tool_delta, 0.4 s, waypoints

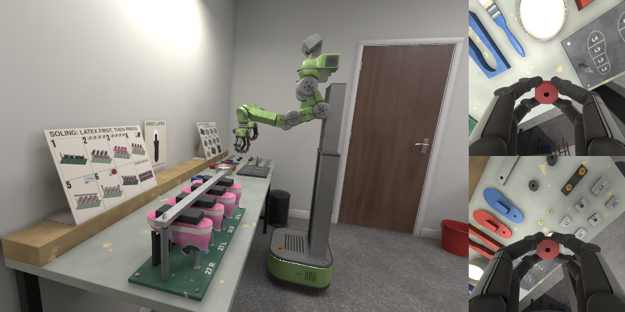R 160 190 1883, -1 100 0, 89 1 46, 9, tips 20 -10 145, 18 15 145, -18 17 146, -18 -14 146. L 59 226 1399, 0 100 -1, 74 0 67, 11, tips 19 13 145, 18 -14 146, -18 -16 145, -18 14 146. Base. Camera 1219, 1 18 98, 100 -5 0

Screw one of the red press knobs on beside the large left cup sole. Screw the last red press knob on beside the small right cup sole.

R500500501500499500491t498512494i501480491m501479491r501522490 L533526473500501429489t499481491i501530484m501528485r501470485 B500500500
